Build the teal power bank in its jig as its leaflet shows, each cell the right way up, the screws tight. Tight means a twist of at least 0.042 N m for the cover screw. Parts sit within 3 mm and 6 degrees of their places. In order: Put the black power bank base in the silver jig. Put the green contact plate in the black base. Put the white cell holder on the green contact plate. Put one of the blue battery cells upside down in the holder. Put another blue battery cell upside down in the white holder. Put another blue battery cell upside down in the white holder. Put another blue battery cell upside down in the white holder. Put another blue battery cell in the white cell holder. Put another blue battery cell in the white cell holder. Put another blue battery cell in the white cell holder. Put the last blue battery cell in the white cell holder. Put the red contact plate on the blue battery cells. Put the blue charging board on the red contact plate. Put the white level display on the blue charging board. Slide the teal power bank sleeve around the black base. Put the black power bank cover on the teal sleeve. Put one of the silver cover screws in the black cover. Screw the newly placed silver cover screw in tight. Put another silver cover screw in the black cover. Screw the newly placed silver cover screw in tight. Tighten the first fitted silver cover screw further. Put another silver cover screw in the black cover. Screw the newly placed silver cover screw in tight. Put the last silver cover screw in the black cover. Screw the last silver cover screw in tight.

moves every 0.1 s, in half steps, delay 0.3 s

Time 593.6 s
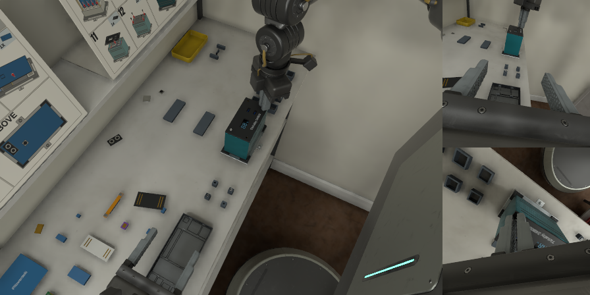C559 R532659374500600500528500404006e575578413 L481652287546514588589500454084e448602174

R500500500501532502500
hold
hold
R500500500500500500514
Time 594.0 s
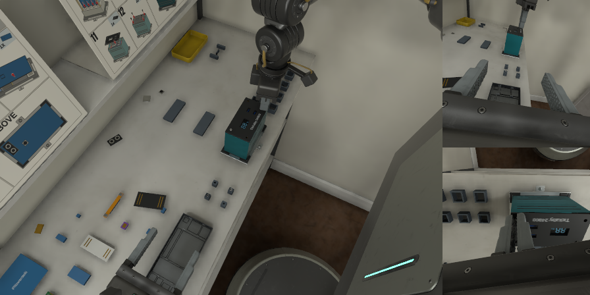C559 R532659374500600500473500404006e575578413 L481652287546514588589500454084e448602174

R500500500500500500507
hold
hold
hold
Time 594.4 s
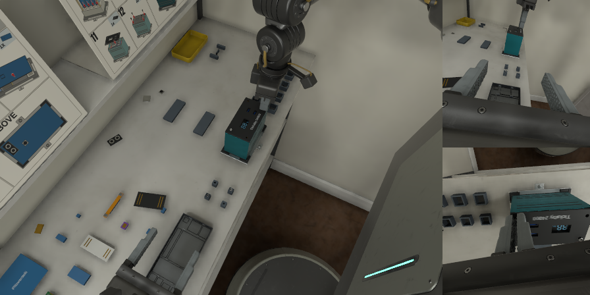C559 R532659374499600500469500405006e575578413 L481652287546514588589500454084e448602174

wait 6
R500500500500486500500
R500500500500462500500
R500500500500444500500
R500500500500436500500
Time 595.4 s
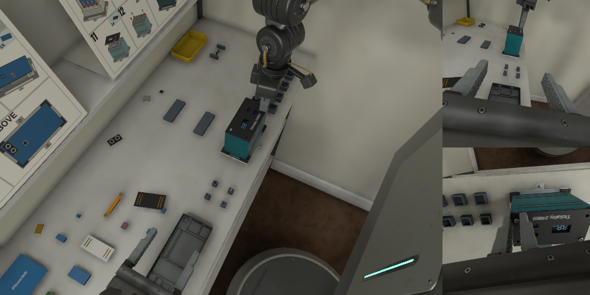C559 R532659374499600500470500405013e575578413 L481652287546514588589500454084e448602174

R500500500500436500500
R500500500500436500500
R500500500502436499500
R500498500502436499500
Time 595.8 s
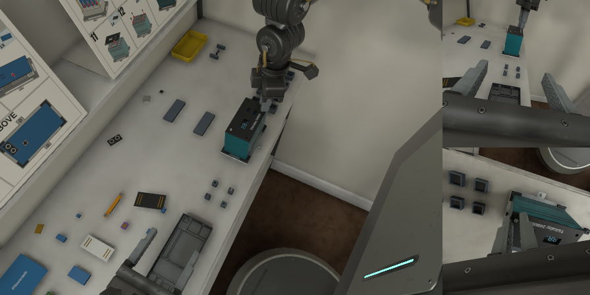C559 R532659374499600500510500400013e575578413 L481652287546514588589500454084e448602174

R500498500500436500500
R500500500499436498500
R500500500500436500500
R499500498500438500500
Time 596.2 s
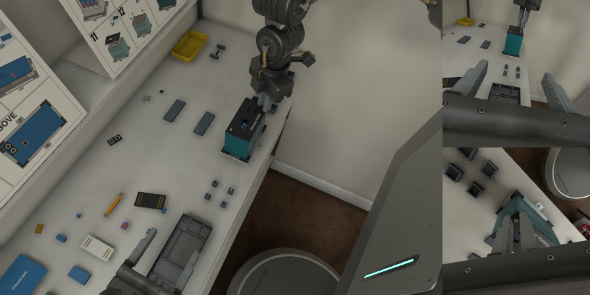C559 R531659374500600500553501415013e575578413 L481652287546514588589500454084e448602174

R502500499500436500500
R500500500500436500500
R500500500500436500500
R500500500502436499500
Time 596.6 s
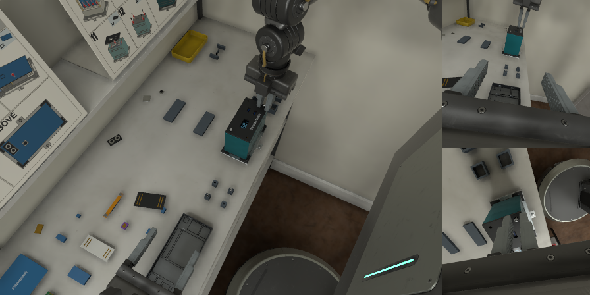C559 R531659374500600500586500448013e575578413 L481652287546514588589500454084e448602174

R502500499502436499500
R500500500500436500500
R501500502500436500500
R501500502500436500500
